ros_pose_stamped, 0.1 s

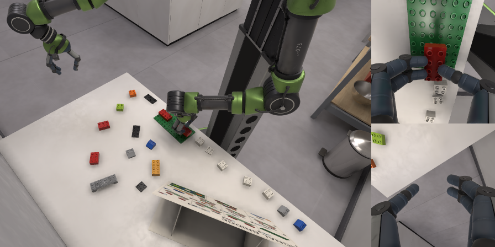R 646 -227 964, -1 0 -100, 100 1 -1, 46, tips 0 -33 146, 12 31 146, -12 31 146. L 215 88 803, 1 0 -100, -91 -42 -1, 15, tips 0 16 128, 12 -16 131, -12 -16 130. Base. Camera 488 618 1629, -28 -54 -80, -94 33 11
right_pose: {position: {x: 0.6458, y: -0.2266, z: 0.9637}, orientation: {x: -0.704, y: -0.710, z: 0.005, w: 0.003}}
right_gripper: {position: 0.0464}
right_thumb: {thumb_x: 0.0000, thumb_y: -0.0326, thumb_z: 0.1456}
right_index: {index_x: 0.0115, index_y: 0.0309, index_z: 0.1465}
right_middle: {middle_x: -0.0115, middle_y: 0.0309, middle_z: 0.1465}
left_pose: {position: {x: 0.2154, y: 0.0879, z: 0.8033}, orientation: {x: -0.843, y: 0.538, z: -0.002, w: 0.004}}
left_gripper: {position: 0.0147}
left_thumb: {thumb_x: 0.0000, thumb_y: 0.0157, thumb_z: 0.1282}
left_index: {index_x: 0.0115, index_y: -0.0162, index_z: 0.1306}
left_middle: {middle_x: -0.0115, middle_y: -0.0158, middle_z: 0.1302}
base: {forward: 0.0000, left: 0.0000, turn_left: 0.000}

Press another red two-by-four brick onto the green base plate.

right_pose: {position: {x: 0.6460, y: -0.2268, z: 0.9635}, orientation: {x: -0.704, y: -0.710, z: 0.005, w: 0.003}}
right_thumb: {thumb_x: 0.0000, thumb_y: -0.0325, thumb_z: 0.1449}
right_index: {index_x: 0.0115, index_y: 0.0304, index_z: 0.1462}
right_middle: {middle_x: -0.0115, middle_y: 0.0304, middle_z: 0.1462}
left_pose: {position: {x: 0.2149, y: 0.0881, z: 0.7950}, orientation: {x: -0.843, y: 0.539, z: -0.001, w: 0.000}}
left_gripper: {position: 0.0000}
left_thumb: {thumb_x: 0.0000, thumb_y: 0.0075, thumb_z: 0.1236}
left_index: {index_x: 0.0115, index_y: -0.0085, index_z: 0.1269}
left_middle: {middle_x: -0.0115, middle_y: -0.0083, middle_z: 0.1267}
